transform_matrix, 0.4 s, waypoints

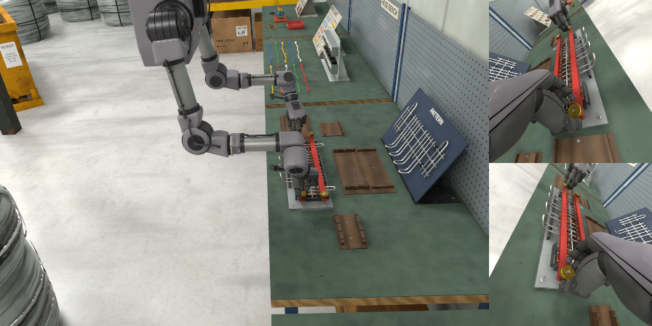R 425 -215 67, 1 -1 -100, 37 93 -1, 36, tips 16 22 124, 23 73 125, 5 72 126, -12 41 60, -27 39 54. L 419 251 69, 0 1 -100, -32 95 1, 37, tips 15 -21 124, 23 -73 125, 5 -72 125, -11 -41 60, -27 -38 54. Base. Camera 341 -1437 955, -8 85 -52, 100 5 -7
right matrix: -0.928 0.374 0.006 0.425 0.374 0.928 -0.009 -0.215 -0.009 -0.006 -1.000 0.067; gripper: 0.036; thumb: 0.016 0.022 0.124; index: 0.023 0.073 0.125; middle: 0.005 0.072 0.126; ring: -0.012 0.041 0.060; little: -0.027 0.039 0.054
left matrix: -0.947 -0.321 -0.004 0.419 -0.321 0.947 0.008 0.251 0.001 0.009 -1.000 0.069; gripper: 0.037; thumb: 0.015 -0.021 0.124; index: 0.023 -0.073 0.125; middle: 0.005 -0.072 0.125; ring: -0.011 -0.041 0.060; little: -0.027 -0.038 0.054
base: 0.000 0.000 0.000

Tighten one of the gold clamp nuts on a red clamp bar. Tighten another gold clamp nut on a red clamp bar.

right matrix: -0.927 -0.376 0.005 0.426 -0.376 0.927 -0.002 -0.214 -0.004 -0.004 -1.000 0.068; thumb: 0.015 0.021 0.124; middle: 0.005 0.071 0.126; ring: -0.011 0.040 0.066; little: -0.027 0.037 0.060
left matrix: -0.468 -0.884 0.000 0.417 -0.884 0.468 0.001 0.250 -0.001 0.001 -1.000 0.068; ring: -0.011 -0.040 0.066; little: -0.027 -0.037 0.059
